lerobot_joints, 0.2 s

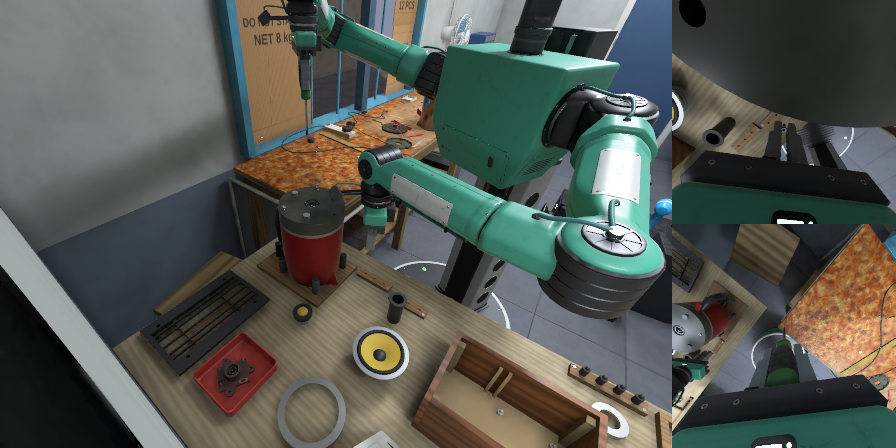R joints 115 57 -88 110 111 -107 -109, 499 -296 401, 0 0 -100, -26 -97 0, 29. L joints 81 30 -91 113 -99 88 -130, 490 68 119, 0 0 -100, -55 -84 0, 8. Torso joints 600. Base. Camera 837 516 602, -39 -69 -61, -88 46 4
{"right_j1.pos": 114.8, "right_j2.pos": 57.2, "right_j3.pos": -87.7, "right_j4.pos": 109.8, "right_j5.pos": 110.9, "right_j6.pos": -107.0, "right_j7.pos": -109.3, "right_grip.pos": 26, "left_j1.pos": 81.4, "left_j2.pos": 30.1, "left_j3.pos": -91.1, "left_j4.pos": 113.0, "left_j5.pos": -99.2, "left_j6.pos": 87.9, "left_j7.pos": -130.0, "left_grip.pos": 7, "t1.pos": 599.6, "forward.pos": 0.0, "left.pos": 0.0, "turn_left.pos": 0.0}

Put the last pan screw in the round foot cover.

{"right_j1.pos": 114.8, "right_j2.pos": 57.2, "right_j3.pos": -87.7, "right_j4.pos": 109.7, "right_j5.pos": 110.9, "right_j6.pos": -107.0, "right_j7.pos": -109.3, "right_grip.pos": 0, "left_j1.pos": 82.3, "left_j2.pos": 30.2, "left_j3.pos": -88.5, "left_j4.pos": 113.6, "left_j5.pos": -97.1, "left_j6.pos": 90.6, "left_j7.pos": -108.8, "left_grip.pos": 0, "t1.pos": 599.6, "forward.pos": 0.0, "left.pos": -0.1, "turn_left.pos": 0.0}
